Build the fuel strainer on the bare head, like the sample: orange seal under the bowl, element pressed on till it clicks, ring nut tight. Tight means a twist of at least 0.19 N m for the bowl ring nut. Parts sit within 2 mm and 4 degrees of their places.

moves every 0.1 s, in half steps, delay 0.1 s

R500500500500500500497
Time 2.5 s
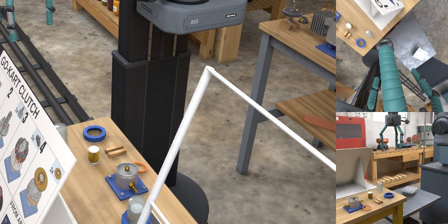C533 R423628527500600500415500448128e469536559

R509506494500498500500
R522514488500496502491
R538522477498492502500
R555532470498490502490
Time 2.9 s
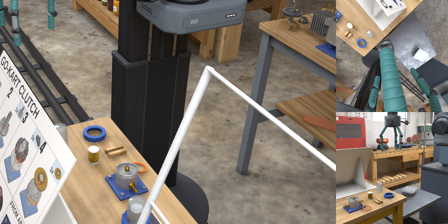C533 R429632524499600499417499444118e472535558

R565536464499488504500
R567534464499488504490
R567534464499488504500
R565534464499488504491
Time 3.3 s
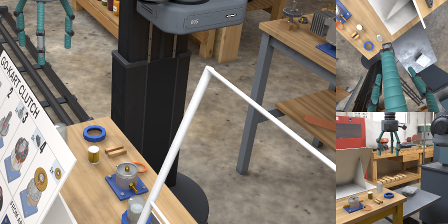C533 R442639517496600499422496438106e480534553

R565534464498488502500
R565536464498486502491
R565536464499486504500
R567534464499488504490
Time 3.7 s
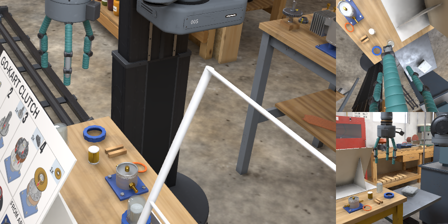C533 R456647509493600497428493431093e487534546

R567534466498488502500
R565534466498488502490
R565536464496488503500
R567536464497486505491
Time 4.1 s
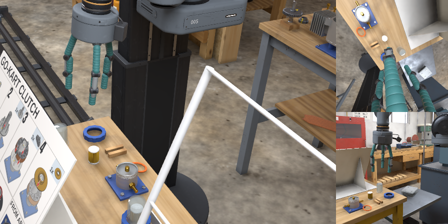C533 R470655501491599495435490425080e495536538

R566536462499486504500
R564536462498488502491
R562536462498488502500
R563534464499488504491
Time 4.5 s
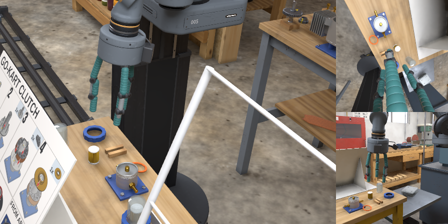C533 R486664492488599493444488418067e503540528

R565534464497488505500
R566536462496488503494
R557532467498488502500
R541524478498492502500
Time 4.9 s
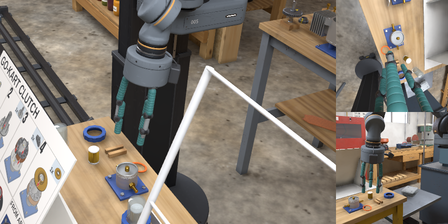C533 R500671484486599491452486414058e513546519

R524514488498496500500
hold
R500500500500498500500
hold
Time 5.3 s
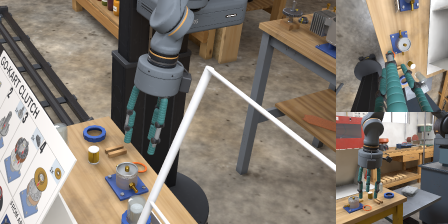C533 R501672483486599490453485413058e516547517

hold
R500506500500498500500
R500514500502494500497
R500524498502490500500
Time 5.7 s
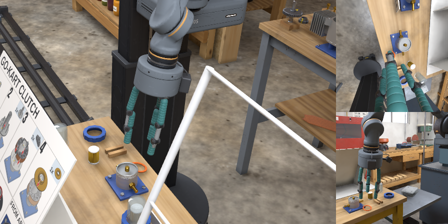C533 R502674483486599491455486412058e516548516

R497532494504486499496
R497538494504482497500
R495540497504482497500
R495534497504484499500
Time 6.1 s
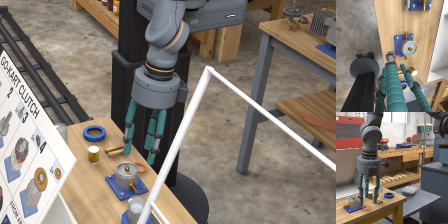C533 R501682482489599492466489407054e513554510

R497524496502488500500
R500514498500492500500
R500506500500498500500
R500500500
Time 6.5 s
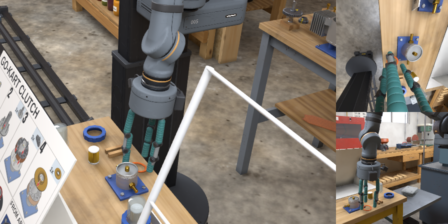C533 R501686482489599493472490405054e512557508

hold
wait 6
R498502500
R496508499
R496510499
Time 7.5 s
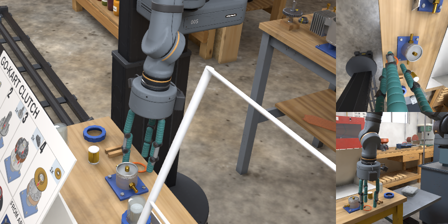C533 R500686482489599493472490405054e512558508

R498510498
R500508500
R500506500
R500506500
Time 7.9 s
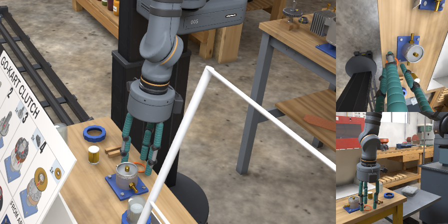C533 R500688482489599493472490405054e511559507

R500504498
R500502498
R500502500
hold
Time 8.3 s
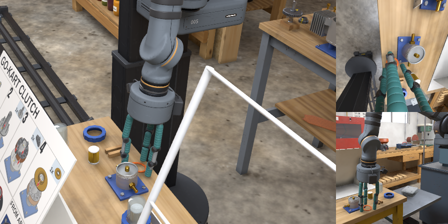C533 R500689482489599493472490405054e512560506

R500500500
hold
hold
hold
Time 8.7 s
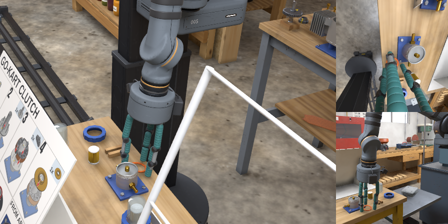C533 R500689482489599493472490405054e512560506

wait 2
R498502500502502498495
R498502500503506495492
R498504498503506493500
R500504498503506493500
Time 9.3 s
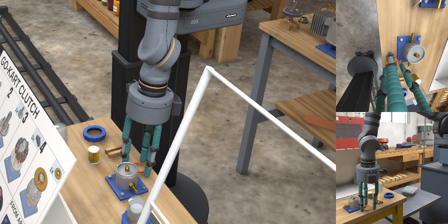C533 R499689482492600495468493406046e509560506

R500502500501504496500
hold
hold
hold
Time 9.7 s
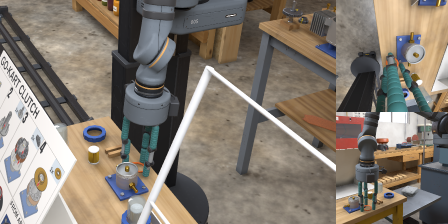C533 R499689482494600496467494406046e508561506

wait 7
R502502500500500500493
hold
hold
R500502498
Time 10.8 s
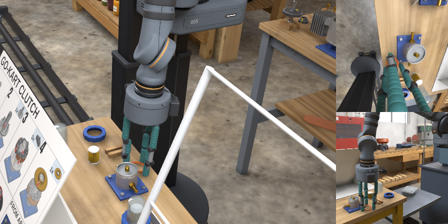C533 R500689482494600496467494406042e508561506

hold
hold
R500494498
R500484498500500498500
R500474502
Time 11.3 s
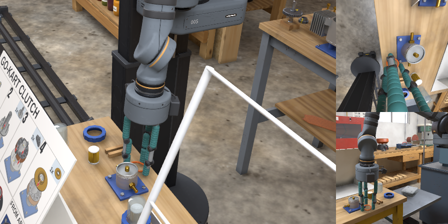C533 R500687482494600496467494406042e508559507

R500466502502500498500
R500464502
R500464500502500498500
R500466498
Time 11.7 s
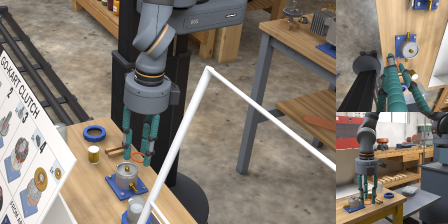C533 R500680482495600497467496406042e507554511

R499466494502500498500
R498472486
R492478477502500498500
R488490470
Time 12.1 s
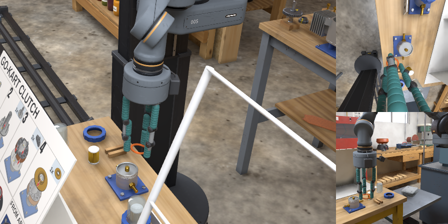C533 R499674479497600498467497406042e507551514

R486498468502500498500
R486502468502500498500
R484502468
R484502468500500498500
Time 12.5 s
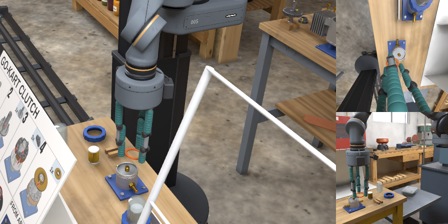C533 R496673472498600499467499406042e504555511

R486502470
R489502474500500498500
R493502481
R496500491
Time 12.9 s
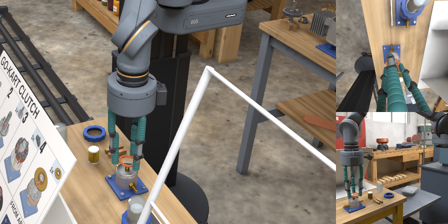C533 R493674466500600500467500406042e502559508

hold
hold
hold
hold
hold
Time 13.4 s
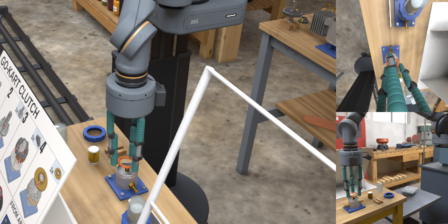C533 R493674466500600499467499406042e502559508

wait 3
R502504498502502500500
R502508498
R502510498
R502510498
R500508500
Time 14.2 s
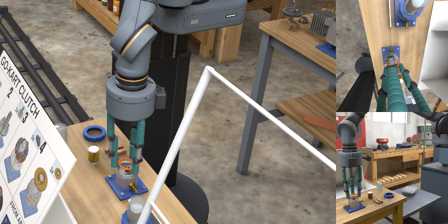C533 R494676466500600500466500406042e502561507

R500506500
R500506500
R500504500
R500502500
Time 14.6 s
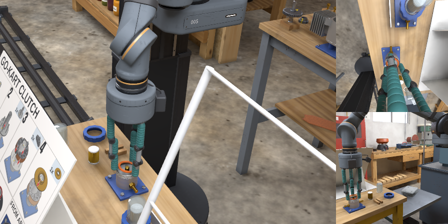C533 R494677466500600500466500406042e502561507

R500502500
hold
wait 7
R498500502
hold
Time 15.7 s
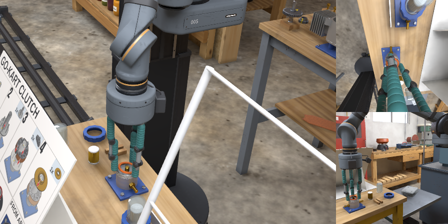C533 R494677466500600500466500406042e502561507

hold
hold
hold
R502500500500500500503
hold
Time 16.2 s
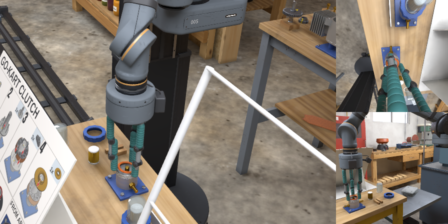C533 R494677466500600500466500406044e502561507

hold
hold
hold
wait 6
R500490500
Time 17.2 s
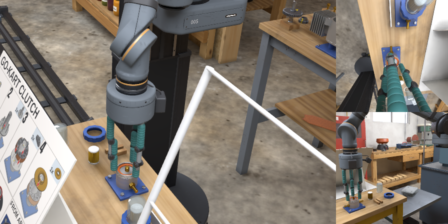C533 R494677466500600500466500406045e502561507

R498478502
R488474510
R476478523
R467488530
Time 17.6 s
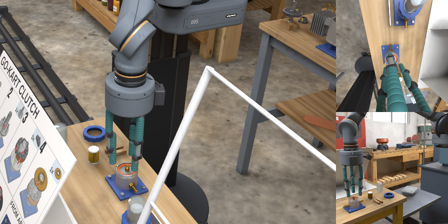C533 R491672468500600500466500406045e501557510

R463498533
R462502535
R462502535500500500497
R462502535
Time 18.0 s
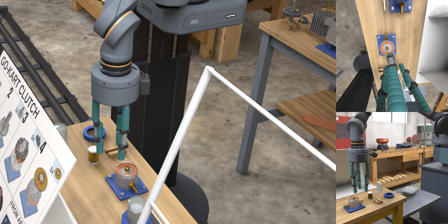C533 R483672476500600499466499406044e495554514

R462502535
R462504537502500500500
R464508537
R474522527
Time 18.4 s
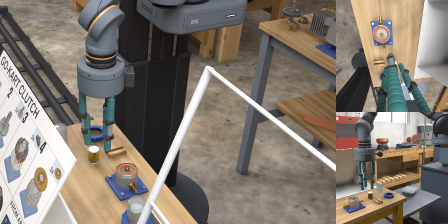C533 R475673484500600500466500406042e488553518

R483538517
R491548508
R498548500
R500540498
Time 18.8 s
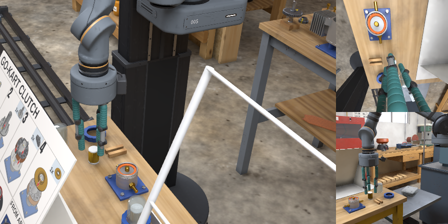C533 R472684486500600500466501406042e485559514

R500528500
R498514500
hold
hold
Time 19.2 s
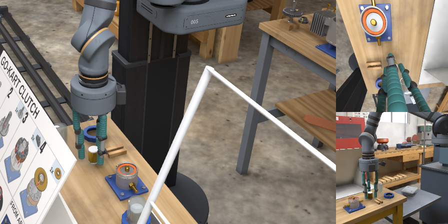C533 R472687486500600500466500406042e484561512

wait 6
R502500500500500500491
R504500497500500500478
hold
hold
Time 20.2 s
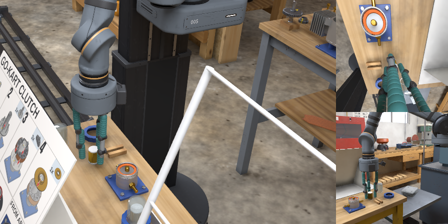C533 R472687486500600500466500406033e484561512

hold
hold
hold
R500500500500500500495
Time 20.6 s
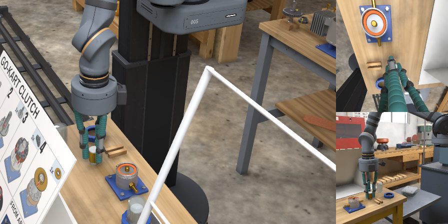C533 R473687486500600500466500406024e484561512

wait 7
R500490500
R500476502
R500462502
R502454502
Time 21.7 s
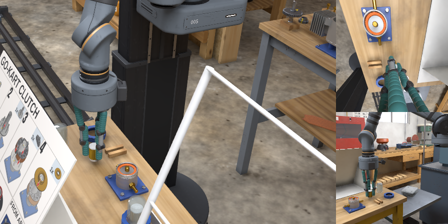C533 R473680486500600500466500406024e485558515

R502450500
R505450495
R516458485
R526468475
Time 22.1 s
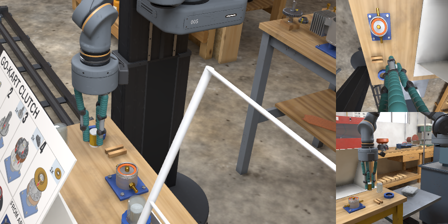C533 R475670484500600500466500406024e488552519

R534482465
R538492463
R538498463
R538500465
